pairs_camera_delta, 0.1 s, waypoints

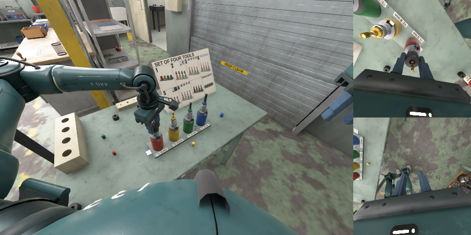R 391 -2 298, 0 70 72, 95 23 -23, 31. L -90 39 496, 0 70 72, -46 64 -62, 34. Base. Head 12 46. Camera 1316, 0 -70 -72

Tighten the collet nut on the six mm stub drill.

R: position x=+0 y=+0 z=+0 | L: position x=+0 y=-1 z=+0 rotation rx=+0.0 ry=+9.7 rz=+10.1 grip=-9 | base forward=+0 left=+0 turn_left=+0.0 | head pan=-1.0 tilt=-0.7
